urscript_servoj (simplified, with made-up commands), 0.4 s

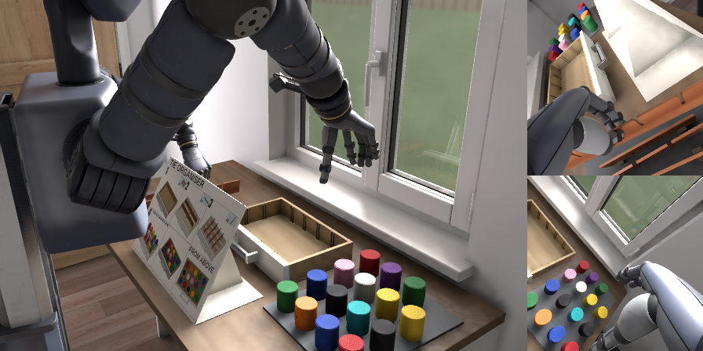R joints -26 146 30 120 110 -28 33, 491 -146 407, 0 0 -100, 87 50 0, 96, tips 15 -12 123, 21 106 124, 4 106 125, -13 107 122, -28 104 102. L joints 87 89 -122 81 135 -60 -109, 345 531 107, -1 7 -100, -22 97 7, 0, tips 15 -41 123, 25 -53 125, 6 -54 125, -10 -43 56, -22 -42 51. Torso joints 755. Camera 47 -913 753, 32 87 -38, 93 -36 -2
right: servoj([-0.4466, 2.5406, 0.5223, 2.0932, 1.9204, -0.4834, 0.5746])
right: rq_move(0)
right: set_thumb([0.015, -0.012, 0.123])
right: set_index([0.021, 0.106, 0.124])
right: set_middle([0.004, 0.106, 0.125])
right: set_ring([-0.013, 0.107, 0.122])
right: set_little([-0.028, 0.104, 0.102])
left: servoj([1.5233, 1.5572, -2.1363, 1.4056, 2.3585, -1.0525, -1.9041])
left: rq_move(255)
left: set_thumb([0.015, -0.041, 0.123])
left: set_index([0.025, -0.053, 0.125])
left: set_middle([0.006, -0.054, 0.125])
left: set_ring([-0.010, -0.043, 0.056])
left: set_little([-0.022, -0.042, 0.051])
set_torso([0.755])

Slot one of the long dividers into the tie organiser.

left: servoj([1.5634, 1.5927, -2.0713, 1.4332, 2.2898, -1.1302, -1.8273])
left: set_thumb([0.021, -0.078, 0.100])
left: set_index([0.019, -0.033, 0.115])
left: set_middle([0.004, -0.035, 0.114])
left: set_ring([-0.011, -0.044, 0.055])
